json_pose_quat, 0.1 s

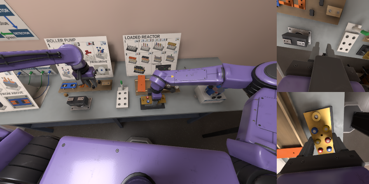R 408 -68 65, 0 0 -100, -99 -16 0, 58. L 425 308 162, 0 0 -100, 15 -99 0, 25. Base. Head 5 59. Camera 118 6 620, 52 5 -85, 9 -100 0
{"right": {"position": [0.408, -0.068, 0.065], "rotation": [0.001, 0.760, -0.649, -0.001], "gripper": 0.058}, "left": {"position": [0.425, 0.308, 0.162], "rotation": [0.001, -0.997, -0.077, 0.001], "gripper": 0.025}, "base": [0.000, 0.000, 0.000], "head": [0.088, 1.023]}

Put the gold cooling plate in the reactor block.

{"right": {"position": [0.408, -0.068, 0.059], "gripper": 0.052}}
